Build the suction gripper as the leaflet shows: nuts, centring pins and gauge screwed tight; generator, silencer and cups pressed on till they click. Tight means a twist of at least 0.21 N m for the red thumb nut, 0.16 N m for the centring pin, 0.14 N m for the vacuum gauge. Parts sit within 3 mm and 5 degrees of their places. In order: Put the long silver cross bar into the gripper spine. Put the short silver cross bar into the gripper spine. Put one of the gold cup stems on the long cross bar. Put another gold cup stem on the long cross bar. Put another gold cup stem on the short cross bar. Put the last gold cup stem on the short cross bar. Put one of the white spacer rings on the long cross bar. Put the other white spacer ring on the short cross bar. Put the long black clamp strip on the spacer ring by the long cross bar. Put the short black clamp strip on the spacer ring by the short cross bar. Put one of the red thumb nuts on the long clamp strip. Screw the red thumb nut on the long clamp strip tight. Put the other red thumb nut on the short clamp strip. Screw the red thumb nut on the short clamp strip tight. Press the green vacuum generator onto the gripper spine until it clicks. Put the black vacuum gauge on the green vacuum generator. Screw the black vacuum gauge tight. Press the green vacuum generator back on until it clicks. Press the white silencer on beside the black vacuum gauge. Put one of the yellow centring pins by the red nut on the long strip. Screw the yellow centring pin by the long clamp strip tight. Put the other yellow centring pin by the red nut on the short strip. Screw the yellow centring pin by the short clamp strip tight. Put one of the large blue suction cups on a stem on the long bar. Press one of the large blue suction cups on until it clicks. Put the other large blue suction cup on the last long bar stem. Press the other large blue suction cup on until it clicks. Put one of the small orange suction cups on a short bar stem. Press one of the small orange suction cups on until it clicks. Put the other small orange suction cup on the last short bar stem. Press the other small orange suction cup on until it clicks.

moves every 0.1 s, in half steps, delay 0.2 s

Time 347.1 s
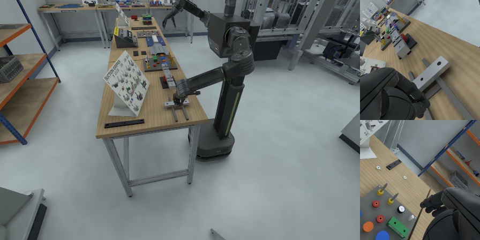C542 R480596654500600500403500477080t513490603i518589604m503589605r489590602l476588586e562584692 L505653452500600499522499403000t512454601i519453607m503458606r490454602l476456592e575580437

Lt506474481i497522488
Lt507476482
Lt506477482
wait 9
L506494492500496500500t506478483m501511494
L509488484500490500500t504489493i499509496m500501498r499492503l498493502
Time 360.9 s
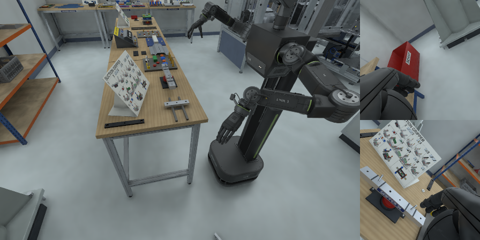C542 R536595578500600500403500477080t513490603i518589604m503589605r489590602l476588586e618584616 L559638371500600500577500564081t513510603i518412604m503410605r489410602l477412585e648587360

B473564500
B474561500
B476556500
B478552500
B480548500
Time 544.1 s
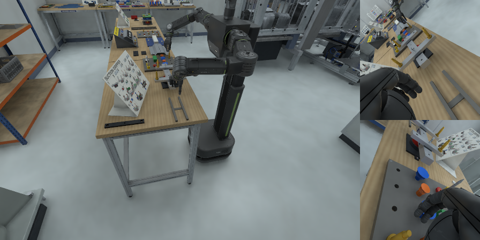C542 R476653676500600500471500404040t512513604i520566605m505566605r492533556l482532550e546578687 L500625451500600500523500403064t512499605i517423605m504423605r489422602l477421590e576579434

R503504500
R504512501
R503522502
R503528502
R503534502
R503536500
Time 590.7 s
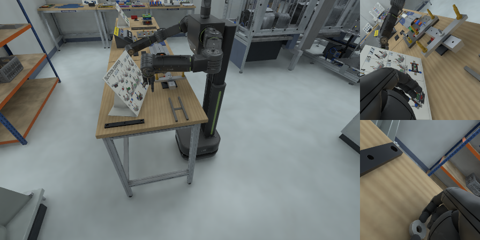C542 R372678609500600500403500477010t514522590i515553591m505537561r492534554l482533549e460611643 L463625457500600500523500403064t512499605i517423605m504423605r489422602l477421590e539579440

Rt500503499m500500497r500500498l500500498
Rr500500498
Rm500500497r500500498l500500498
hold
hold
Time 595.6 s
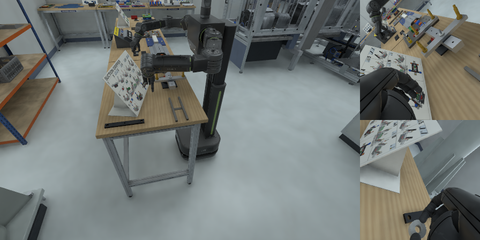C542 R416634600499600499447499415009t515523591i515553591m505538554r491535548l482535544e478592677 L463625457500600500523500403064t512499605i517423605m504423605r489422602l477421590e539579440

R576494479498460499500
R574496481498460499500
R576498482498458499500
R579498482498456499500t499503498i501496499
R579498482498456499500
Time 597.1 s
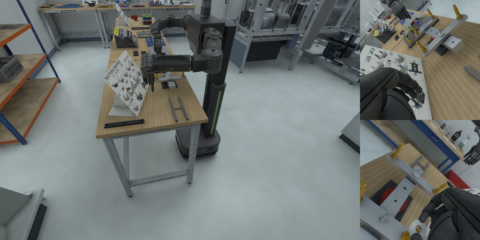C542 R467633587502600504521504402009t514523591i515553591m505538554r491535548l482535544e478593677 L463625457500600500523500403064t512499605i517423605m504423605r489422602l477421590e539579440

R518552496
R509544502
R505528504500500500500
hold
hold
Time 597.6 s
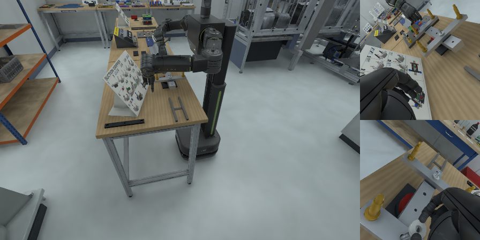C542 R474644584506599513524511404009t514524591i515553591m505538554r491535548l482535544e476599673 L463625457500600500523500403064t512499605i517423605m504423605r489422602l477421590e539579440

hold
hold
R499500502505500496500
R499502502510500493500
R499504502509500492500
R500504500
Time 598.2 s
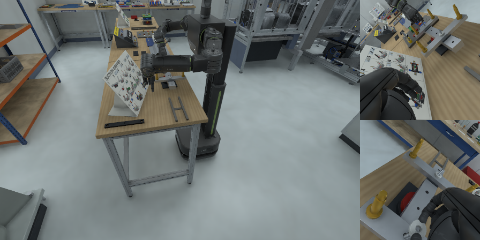C542 R474645584508599514524512404009t514524591i515553591m505538554r491535548l482535544e475599672 L463625457500600500523500403064t512499605i517423605m504423605r489422602l477421590e539579440

hold
hold
hold
R503500502
hold
R502502504
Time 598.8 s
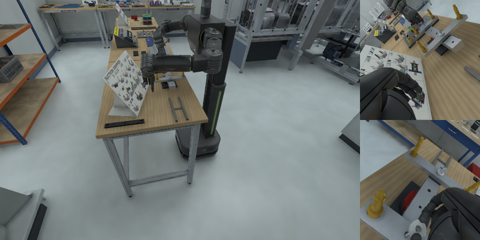C542 R473645584511598517524514404009t514524591i515553591m505538554r491535548l482535544e474600671 L463625457500600500523500403064t512499605i517423605m504423605r489422602l477421590e539579440

hold
R502504501
R502504501
R502506501
R502508501
R503508502
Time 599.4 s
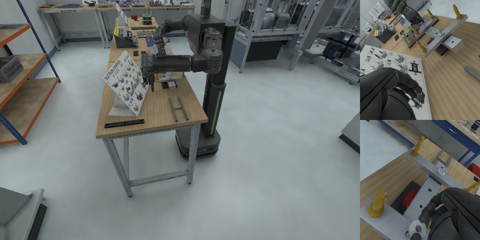C542 R473646584511598517524514404009t514524591i515553591m505538554r491535548l482535544e474600671 L463625457500600500523500403064t512499605i517423605m504423605r489422602l477421590e539579440

R503508502
R502508501
R502508501
R502508501
R502508501
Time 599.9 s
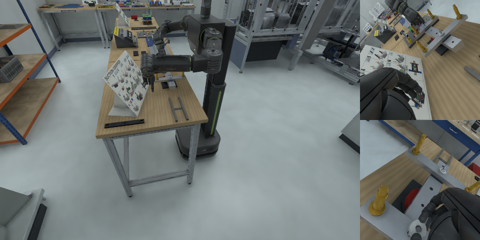C542 R474648584511598517524514404009t514524591i515553591m505538554r491535548l482535544e475601671 L463625457500600500523500403064t512499605i517423605m504423605r489422602l477421590e539579440

R502508501
R502508501
R502506501t501503498i500496499
hold
hold
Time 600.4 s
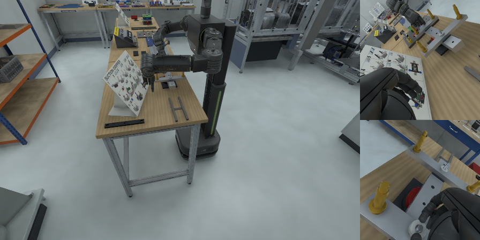C542 R473650584511598517524514404009t514524591i515553591m505538554r491535548l482535544e475601671 L463625457500600500523500403064t512499605i517423605m504423605r489422602l477421590e539579440

hold
Rt500502499i500497499
Rt500501500i500499500
Rt500499500i500501500
Rt500498500
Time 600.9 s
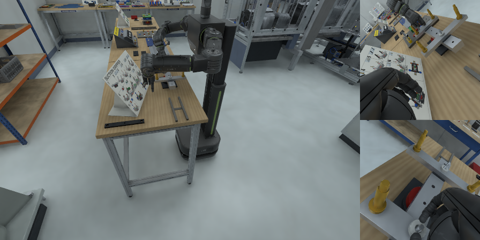C542 R473650584511598517524514404009t515523591i515553592m505538554r491535548l482535544e475602671 L463625457500600500523500403064t512499605i517423605m504423605r489422602l477421590e539579440

Rt500498500i500502500
Rt500497500i500503500
Rt499494501i499507500m500499503r500500502l500499502
Rt499494500i499508500m500500505r500499504
Rt499496499m500500505r500499503
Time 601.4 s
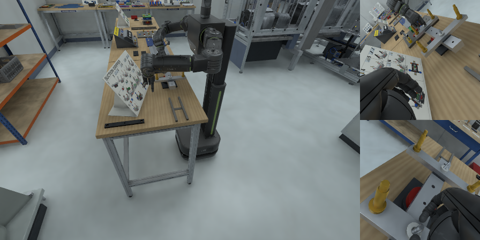C542 R473650584511598517524514404014t514520591i515556592m505538554r491535548l482535544e475601671 L463625457500600500523500403064t512499605i517423605m504423605r489422602l477421590e539579440

Rm500500505l501498503
Rm500499504r500500502l501499503
hold
hold
Rr500500502l500500501
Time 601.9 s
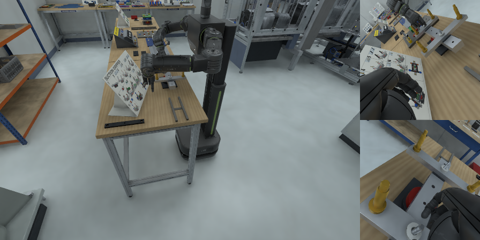C542 R473650584511598517524514404022t513515590i514563592m505537561r492534553l482533548e475601671 L463625457500600500523500403064t512499605i517423605m504423605r489422602l477421590e539579440

Rl500500501
Rl500500501
Rr500500501
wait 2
R502486501498500503500
R503472502492502507500
R503454502486502509500
R504442505482502511500
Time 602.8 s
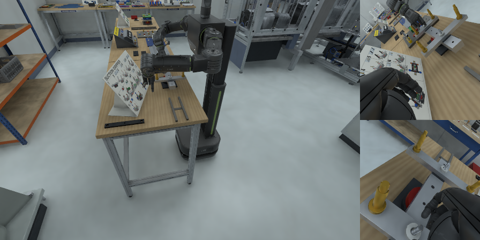C542 R473648584509598516524513404021t513515590i514563592m505536562r492534555l482533550e475601672 L463625457500600500523500403064t512499605i517423605m504423605r489422602l477421590e539579440

R492432514482500511500
R476426525483500510500
R448430543487500508500
R424438555491500506500
R411456558493500502500
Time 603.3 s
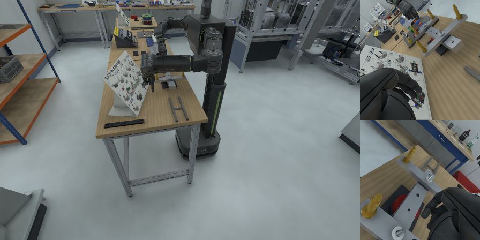C542 R470635587501600503523503403022t513515590i514563592m505536562r492534555l482533550e481593679 L463625457500600500523500403064t512499605i517423605m504423605r489422602l477421590e539579440

R409472552
R407484540
R406490532e476500485
R404494525
R402496521
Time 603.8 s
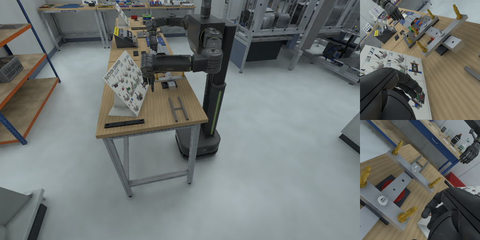C542 R450628597501600500523500403022t513515590i514563592m505536562r492534555l482533550e482590681 L463625457500600500523500403064t512499605i517423605m504423605r489422602l477421590e539579440

R396496515
R393496512e448500453
R396498509e446484452
R404498505e449474452
R424500501e457476458
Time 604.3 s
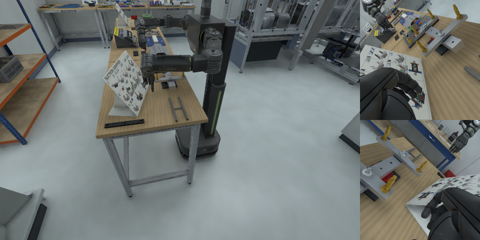C542 R427627601501600500523499403022t513515590i514563592m505536562r492534555l482533550e473590673 L463625457500600500523500403064t512499605i517423605m504423605r489422602l477421590e539579440

R445498496e466480465
R470500497e478484479
R487498500500500503500
hold
R502498501
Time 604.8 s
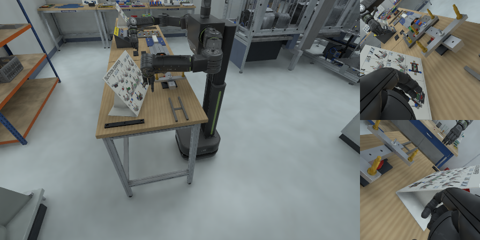C542 R415627601501600500523500403022t513515590i514563592m505536562r492534555l482533550e466586667 L463625457500600500523500403064t512499605i517423605m504423605r489422602l477421590e539580440

hold
hold
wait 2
B502501500
B504502500
B506502500
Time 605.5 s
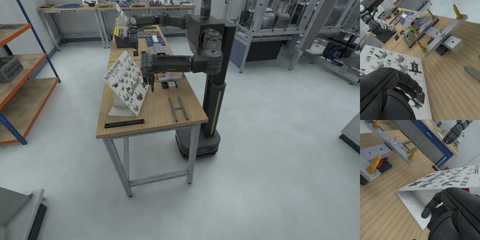C542 R415627601500600500523500403022t513515590i514563592m505536562r492534555l482533550e466586666 L463625457500600500523500403064t512499605i517423605m504423605r489422602l477421590e539580439

B507503500
B509504500
B510504500
B512505500
B513506500
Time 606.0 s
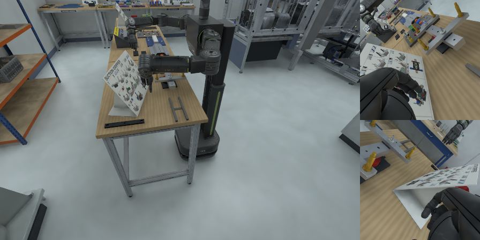C542 R412627598500600500523500403022t513515590i514563592m505536562r492534555l482533550e463586664 L460625454500600500523500403064t512499605i517423605m504423605r489422602l477421590e535580437

B514506500
B515506500
B515506499
B515506499
B515506500
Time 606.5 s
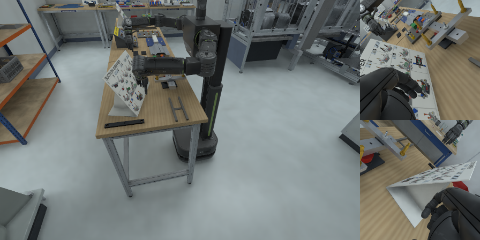C542 R406627594500600500523500403022t513515590i514563592m505536562r492534555l482533550e456586659 L453625450500600500523500403064t512499605i517423605m504423605r489422602l477421590e529580432

B515506500
B515506500
B514506500
B513506500
B512505500
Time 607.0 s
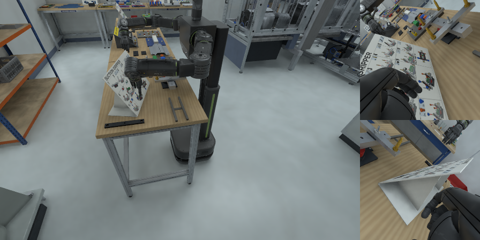C542 R399627589500600500523500403022t513515590i514563592m505536562r492534555l482533550e450586654 L446625445500600500523500403064t512499605i517423605m504423605r489422602l477421590e522580427

B510504500
B508503500
B507503500
B506502500
B503502500
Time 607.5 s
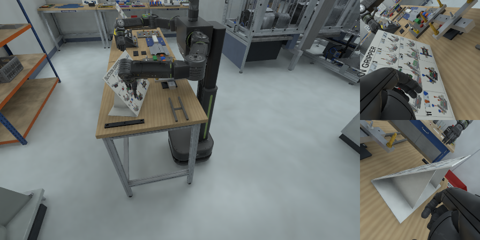C542 R394627585500600500523500403022t513515590i514563592m505536562r492534555l482533550e445586651 L442625441500600500523500403064t512499605i517423605m504423605r489422602l477421590e518580424

hold
hold
hold
hold
hold
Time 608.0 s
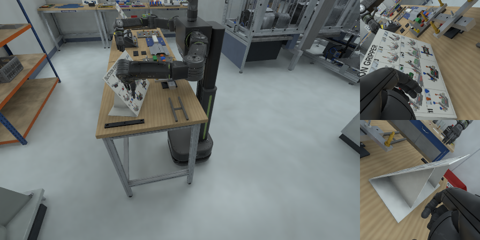C542 R393627584500600500523500403022t513515590i514563592m505536562r492534555l482533550e445586650 L441625440500600500523500403064t512499605i517423605m504423605r489422602l477421590e517580423

hold
hold
hold
hold
R502504501 L502504501
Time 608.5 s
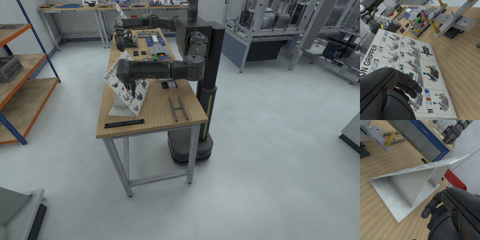C542 R393627584500600500523500403022t513515590i514563592m505536562r492534555l482533550e445586650 L441625440500600500523500403064t512499605i517423605m504423605r489422602l477421590e517580423

R502518501e495518496 L502516501e496520499
R502536501e497536498 L502534501e496538502
R502550501e497554498 L502550501e497554500
R502554501e497560498 L502554501e497558500
R502550501e498556496 L502550501e497554500
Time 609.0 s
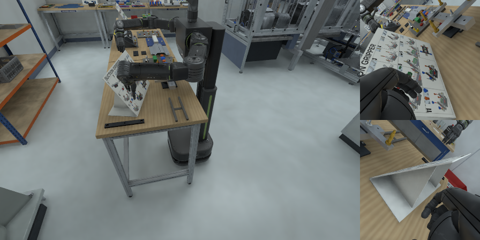C542 R393631585500600500523500403022t513515590i514563592m505536562r492534555l482533550e445591650 L441629441500600500523500403064t512499605i517423605m504423605r489422602l477421590e517585423

R504536501e497540498 L503536502e497540500
R504518501
hold
hold
R502500501
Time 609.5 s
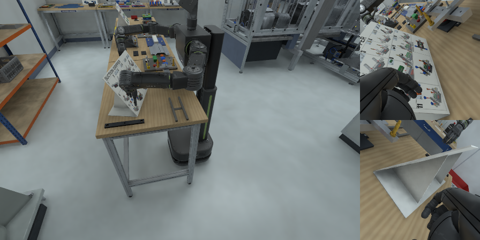C542 R393640584500600500523500403022t513515590i514563592m505536562r492534555l482533550e445598650 L441637441500600500523500403064t512499605i517423605m504423605r489422602l477421590e517593423

hold
hold
Rt500500501
Rt501497505i500505506m500500507
Rt501489512i502514512m499507524
Rt502480513i503522512m499530539
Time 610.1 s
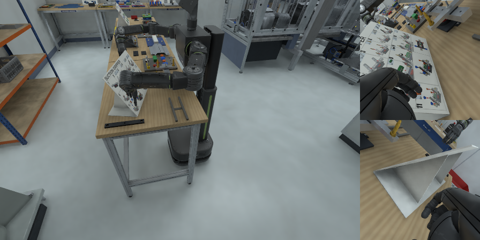C542 R393640584500600500523500403022t513515591i514563592m505536562r492534555l482533550e445598650 L441637441500600500523500403064t512499605i517423605m504423605r489422602l477421590e517593423

Rt501478508i504520506m500551535
Rt499485502i505511501m501541520
Rt498493499m501526504
Rt498497499m501511500
Ri501501500
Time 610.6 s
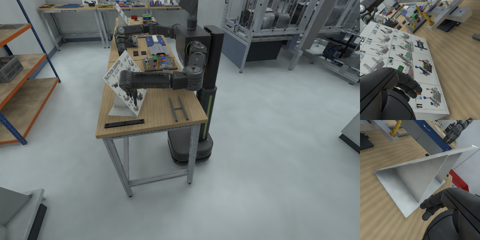C542 R393640584500600500523500403080t514491604i518588605m505581606r492534555l482533550e445598650 L441637441500600500523500403064t512499605i517423605m504423605r489422602l477421590e517593423

Rm500504500
Lt500501500i501498500m500498500r500501500
Lt500505500i502494500m500495500r501517497l501508502
Lt500509499i502491500m501491500r501535484l504530499
Lt500509499i502491499m501490500r502540464l506546480
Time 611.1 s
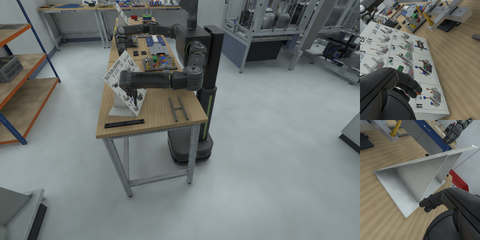C542 R393640584500600500523500403080t513489603i520589604m505590606r492534555l482533550e445598650 L441637441500600500523500403068t512501605i518420605m504421606r489426602l477422591e517593423

Lt500507499m501492500r502527460l504537461
Lr501511473l502517462
Lr501502490l500501478
Li500497499r500500498l500498494
R502500501t500508501i500497501m500497500 L500500500t500492501i500502500m500503499r500500496l500499498
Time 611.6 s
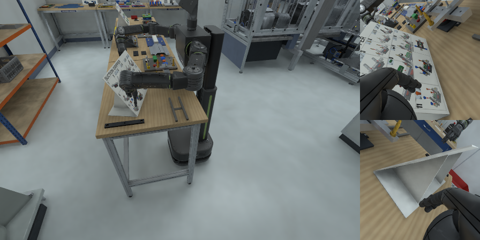C542 R393640584500600500523500403080t513489603i520589604m505590606r492534555l482533550e445598650 L441637441500600500523500403081t512511603i520414605m505411606r491467560l482468553e517593423

R497504500t500513501i500491501m500491500 L498506499t500487501i500508500m500509499
R491512498t500514501i500488501m500488500e491498488 L492514497t500485501i500511500m500511500l500500499
R484520495t500506500i500490500m500489500e486496482 L486522495t500494500i500508499m500512500
R476528492t500502500i500498500m500499500e481496476 L480530493t500496500i500501499m500506500
R472534491t500508500i500499500m500497500r500500499l500500499e479506472 L476536492t500498500i500503500m500505500
